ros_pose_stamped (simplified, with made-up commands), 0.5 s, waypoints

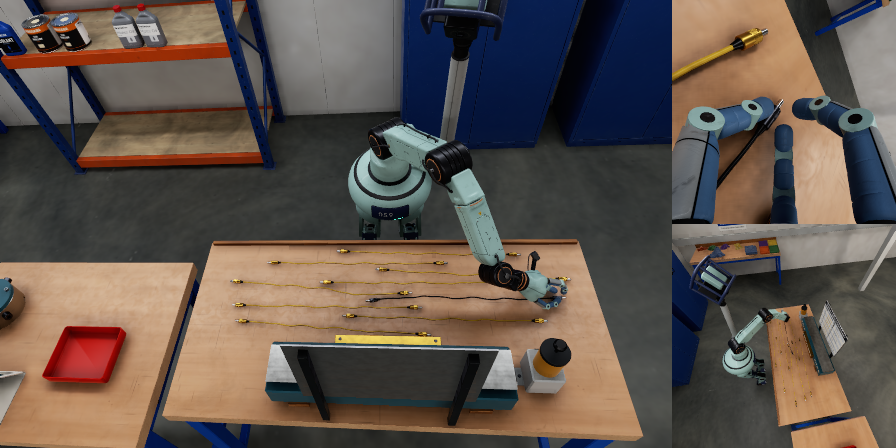R 474 505 31, -4 84 -55, 85 31 41, 20, tips 0 -19 147, 15 9 146, -15 9 146. Base. Camera 1204 -18 1310, -62 -11 -78, -6 99 -10
pose: {position: {x: 0.4739, y: 0.5052, z: 0.0308}, orientation: {x: -0.423, y: -0.771, z: -0.406, w: 0.249}}
gripper: {position: 0.0199}
thumb: {thumb_x: 0.0000, thumb_y: -0.0191, thumb_z: 0.1465}
index: {index_x: 0.0146, index_y: 0.0087, index_z: 0.1459}
middle: {middle_x: -0.0155, middle_y: 0.0087, middle_z: 0.1460}
base: {forward: 0.0000, left: 0.0000, turn_left: 0.000}

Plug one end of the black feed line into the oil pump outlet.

pose: {position: {x: 0.4748, y: 0.5051, z: 0.0232}, orientation: {x: -0.423, y: -0.771, z: -0.406, w: 0.248}}
gripper: {position: 0.0273}
thumb: {thumb_x: 0.0000, thumb_y: -0.0214, thumb_z: 0.1465}
index: {index_x: 0.0186, index_y: 0.0108, index_z: 0.1462}
middle: {middle_x: -0.0187, middle_y: 0.0108, middle_z: 0.1462}
base: {forward: -0.0002, left: 0.0000, turn_left: 0.000}
